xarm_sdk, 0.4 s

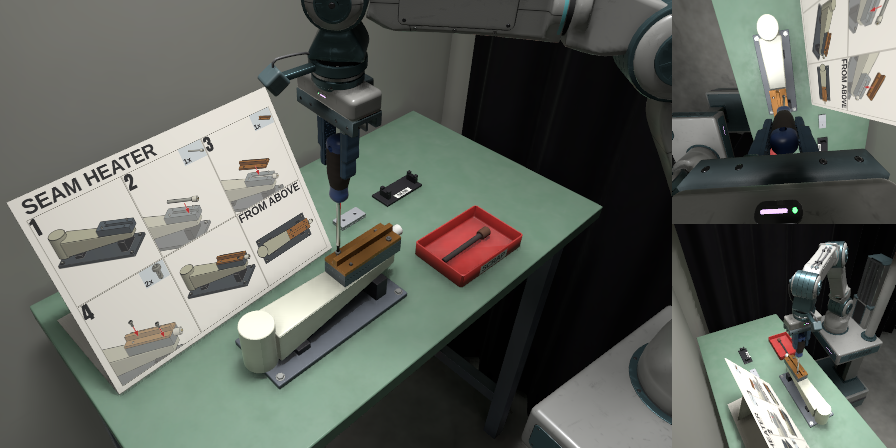R 472 341 276, 1 0 -100, 100 7 1, 31. Camera -62 712 730, 62 -43 -66, -57 -82 -1
arm.set_servo_cartesian([471.6, 341.4, 275.7, 179.6, 0.0, 93.8])
arm.set_gripper_position(241)

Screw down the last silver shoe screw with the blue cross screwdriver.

arm.set_servo_cartesian([470.8, 342.0, 271.6, 180.1, 0.3, 38.6])
arm.set_gripper_position(165)
